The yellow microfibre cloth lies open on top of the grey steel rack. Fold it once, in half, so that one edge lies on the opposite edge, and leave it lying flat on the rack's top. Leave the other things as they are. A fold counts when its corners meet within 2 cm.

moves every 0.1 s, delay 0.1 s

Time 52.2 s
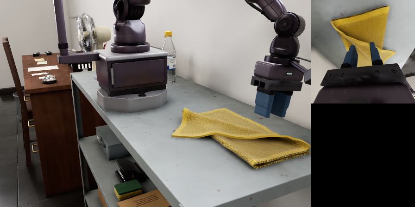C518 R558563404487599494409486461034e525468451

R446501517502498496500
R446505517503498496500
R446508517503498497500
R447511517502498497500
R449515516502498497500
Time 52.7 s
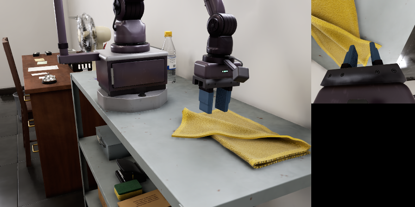C518 R532564413494600497410494457034e509453450

R460518513502498497500
R472519509502499498500
R485513505501499499500
R494505502
hold
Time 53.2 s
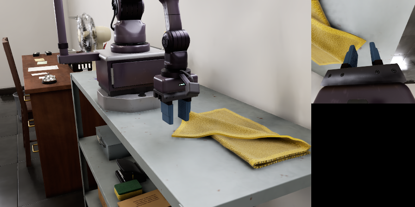C518 R510573420500600500411500454034e498454444

hold
R500511500500501500500
R500522500
R500522500500501500500
R500516500
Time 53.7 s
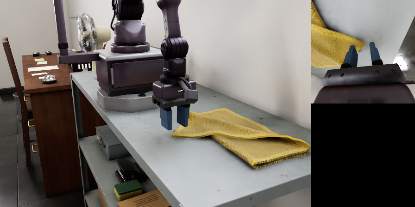C518 R510578420500600500411500455034e499458441

R500511500
R500507499
R500504500
hold
hold
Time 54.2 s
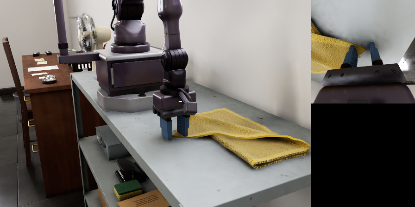C518 R510583420500600500411500455034e500462438

R500502500
R500501500
R501501500500500501497
R502501501
R504501503500500500494
R507501504
R507501504500500500490
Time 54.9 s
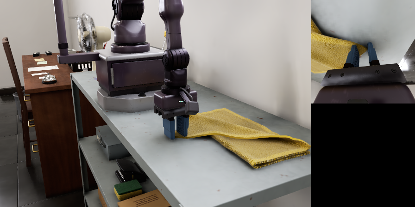C518 R511583420500600500411500455025e501462438

R505502503500500501490
R502502502500500501493
R502501501500500500493
hold
R500502501500500500495
